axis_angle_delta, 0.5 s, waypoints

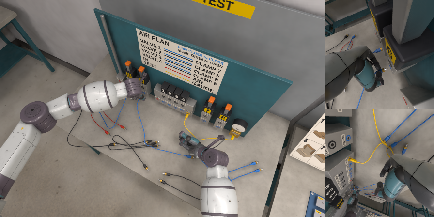R 833 -206 927, 20 98 -3, 0 -3 -100, 9, tips 24 37 133, 26 79 136, 9 55 93. L 947 115 869, 24 -33 -91, 2 -94 34, 0, tips 24 -44 133, 28 -71 136, 9 -56 78. Base. Camera 468 -347 1949, 40 25 -88, 49 -87 -3

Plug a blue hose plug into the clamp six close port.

right position: 0.0 0.0 0.0; gripper: 0.9; index: 0.0 0.1 0.0; middle: 0.0 0.0 0.0
left position: 1.1 0.1 0.1; rotation: 0.57 -0.82 -0.06 0.1; thumb: 0.0 -0.4 -0.1; index: 0.1 0.6 -0.4; middle: 0.0 0.0 0.0
base: 0.0 0.0 0.0
